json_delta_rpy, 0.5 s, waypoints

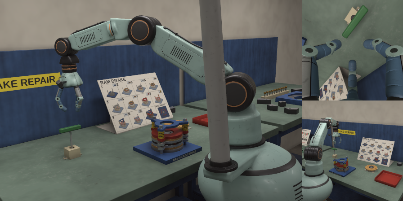R 611 210 205, -1 -1 -100, 100 -1 -1, 49, tips 0 -33 147, 28 16 147, -28 16 147. Base. Camera -451 896 491, 66 -72 -21, -74 -67 -3

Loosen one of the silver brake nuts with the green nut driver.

{"arm": {"position": {"x": 13.9, "y": 15.8, "z": -19.5}, "rotation": {"roll": 0.4, "pitch": -0.4, "yaw": -8.1}, "thumb": {"thumb_x": 0.0, "thumb_y": 0.4, "thumb_z": 0.2}, "index": {"index_x": -0.1, "index_y": 0.7, "index_z": 0.7}, "middle": {"middle_x": 0.1, "middle_y": 0.7, "middle_z": 0.7}}, "base": {"forward": -0.2, "left": 0.2, "turn_left": 0.0}}
